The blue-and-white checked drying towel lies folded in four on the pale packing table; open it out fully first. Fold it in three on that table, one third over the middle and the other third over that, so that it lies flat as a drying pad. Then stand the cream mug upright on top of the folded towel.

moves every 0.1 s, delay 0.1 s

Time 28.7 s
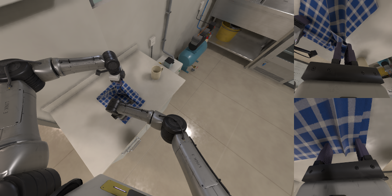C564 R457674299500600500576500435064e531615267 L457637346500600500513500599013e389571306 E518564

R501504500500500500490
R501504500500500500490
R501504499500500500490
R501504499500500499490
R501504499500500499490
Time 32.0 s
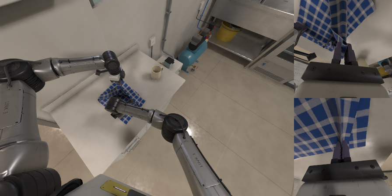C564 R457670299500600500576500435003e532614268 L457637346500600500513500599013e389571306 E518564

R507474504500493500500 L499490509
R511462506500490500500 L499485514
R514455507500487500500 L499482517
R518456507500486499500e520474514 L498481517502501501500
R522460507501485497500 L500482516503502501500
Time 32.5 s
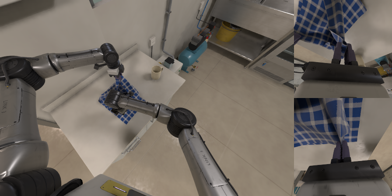C564 R464650302500600501587500451003e541604274 L456628353500600501514499599013e390568307 E518564

R527466508502484495500 L502483516504503501500
R530470508503484494500 L503483516506503502500
R532472508503484494500 L503483515507503502500
R532472508503484494500 L503484515506504502500
R532472509503484494500 L504484515506504502500
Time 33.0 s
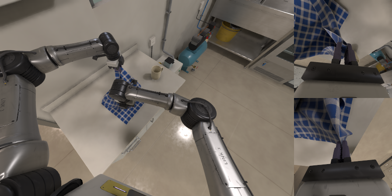C564 R478634306508599507597494477003e551594278 L458620361497599511519490598013e393565308 E518564

R532472509504484494500 L504484515506504503500
R532472509504484494500 L503483515506504503500
R532472508503483494500e527467501 L503483515507504502500e506489502
R531472508503484495500e527458500 L504484515507504502500
R531472509503484495500e527463497 L504483515506504502500
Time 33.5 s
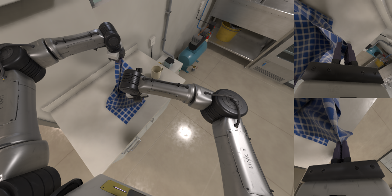C564 R497617311515597519598482510003e569575279 L460610370494597524528479593013e397559310 E518564

R532472509503484494500 L504483514506503502500
R531472509504484494500 L503483514506503502500
R530471510504484494500 L503482515506504502500
R529471511504484494500 L504481517506504502500
R526470513506485494500 L505477519509504500500
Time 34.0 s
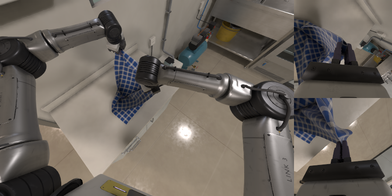C564 R514601316518593531588470538003e583561274 L462600378493593535536470588013e401556311 E518564

R523469517509487493500 L505473520512504498500
R520468519511489492500 L504470521513505497500
R519467520511489492500 L505468522513505497500e501490499
R519467521511489492500 L506467523513505497500e503487499
R519467522512489492500 L506467523514505497500
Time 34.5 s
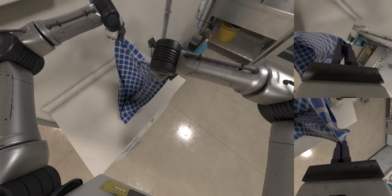C564 R526584326522583552572451549003e591550269 L465584390501583556541449575013e403551311 E518564

R518467521512489492500 L505467522514504497500
R517466520511488493500 L505466522513505497500
R518466520511488493500 L505466522513505497500
R518466520512489492500 L506466522513505497500
R515464519511490492500 L505464520513504496500
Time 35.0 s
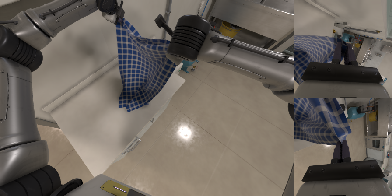C564 R536565337519566572552431550003e597543263 L468565402512566574544430556013e405548311 E518564

R513461517511491493500 L503461518513503496500
R508456513509494493500 L503455514511502495500e506487499
R505452510508498493500 L502451510508501495500e509483499
R501448508507500494500 L500447509507500494500e510483498
R500447507507500494500 L500447508507500494500e512484498
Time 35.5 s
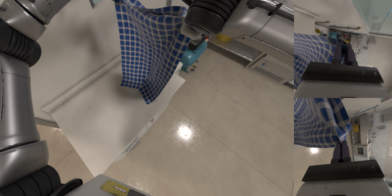C564 R540541344520551584538417542003e596533260 L469540410520550584538417541013e410541311 E518564

R500446507507500494500 L500447507507500494500e513483498
R501449507507500494500 L501449506507500494500e515483498
R500457505506500495500 L500457505506500495500
R500468504505500496500 L500468504504500496500
R500482502 L500483502
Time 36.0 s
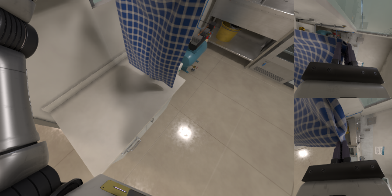C564 R540516348524540589529410532003e590522258 L470516413525539589529410532013e418533310 E518564

R500494501 L500494501501500499500
hold
hold
hold
hold
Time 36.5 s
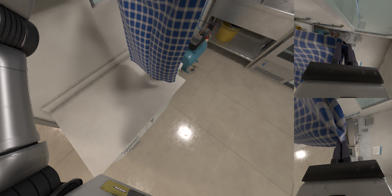C564 R540514348524539589529410531003e589522258 L470514413525538589528409531013e418533310 E518564

hold
hold
hold
hold
hold
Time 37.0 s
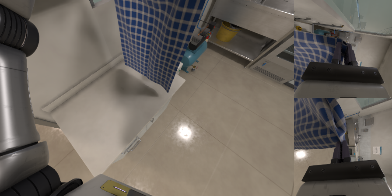C564 R540514348525539589529410531003e589522258 L470514413525538589529409531013e418533310 E518564

hold
hold
hold
hold
hold
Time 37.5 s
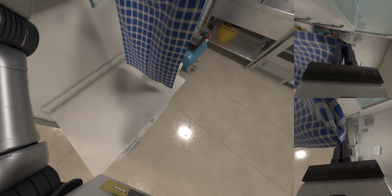C564 R540514348525539589529410531003e589522258 L470514413525538589529409531013e418533310 E518564

hold
hold
hold
hold
hold
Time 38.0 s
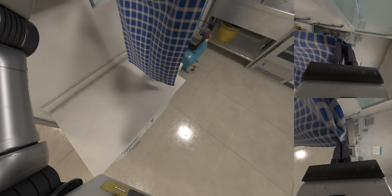C564 R540514348525539589529410531003e589522258 L470514413525538589529409531013e418533310 E518564

hold
hold
hold
hold
hold
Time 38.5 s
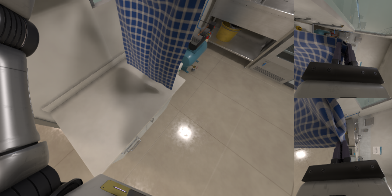C564 R540514348525539589529410531003e589522258 L470514413525538589529409531013e418533310 E518564

hold
hold
hold
hold
hold
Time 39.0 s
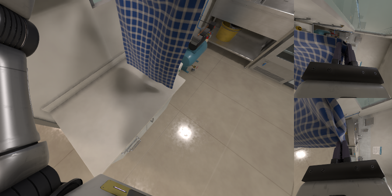C564 R540514348525539589529410531003e589522258 L470514413525538589529409531013e418533310 E518564

hold
hold
hold
hold
hold
R492508491500499501500 L492508491499499501500
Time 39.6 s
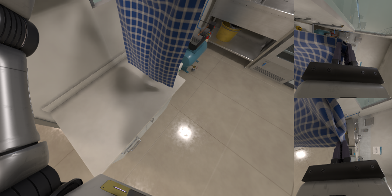C564 R540514348525539589529410531003e589522258 L470514413525538589529409531013e418533310 E518564

R484517482499499502500 L484517482498498503500
R477524475497499504500 L475524475497498504500
R472528471496498505500 L472528471497498504500
R471530469496498505500e500504503 L471531469496498504500e454511483
R471532469496498504500e498504504 L471533469496499505500
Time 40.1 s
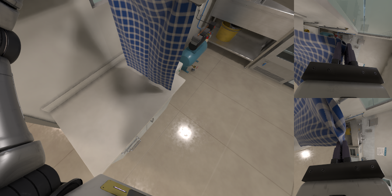C564 R529525336519543588534413535003e591524259 L459525401519542588533412535013e396538304 E518564

R472535471495499504500e495506507 L473535471495500505500
R474538473495500504500 L475539473494500504500
R477540474495501503500 L476541474494501503500
R478541475494501503500 L477543475495501503500
R478541476494502503500 L478543475495501503500
